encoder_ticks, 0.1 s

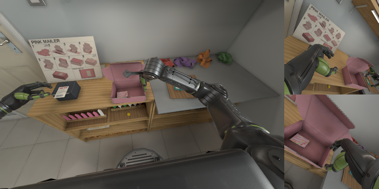R joints 61 28 -60 114 36 -100 64, 488 -73 125, 0 0 -100, 100 3 0, 59, tips 15 10 124, 24 84 126, 6 84 125, -10 40 66, -21 39 60. L joints -14 59 26 95 123 -49 17, 461 407 190, 29 -92 -26, -95 -30 0, 41, tips 15 -19 124, 23 -75 125, 6 -75 125, -10 -41 66, -21 -39 60. Torso joints 359. Base. Head -8 52. Camera 96 -8 541, 61 -9 -79, -14 -99 0
2748,2364,1368,3348,2457,914,2773,59,15,10,124,24,84,126,6,84,125,-10,40,66,-21,39,60,1886,2717,2348,3133,3450,1494,2246,41,15,-19,124,23,-75,125,6,-75,125,-10,-41,66,-21,-39,60,359,0,0,2048,1956,2639

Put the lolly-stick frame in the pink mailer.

2732,2456,1394,3390,2489,940,2759,66,15,6,124,24,87,126,6,87,125,-10,40,66,-21,39,60,1888,2715,2346,3131,3450,1493,2243,41,15,-19,124,23,-75,125,6,-75,125,-10,-41,66,-21,-39,60,360,0,0,2048,1956,2638
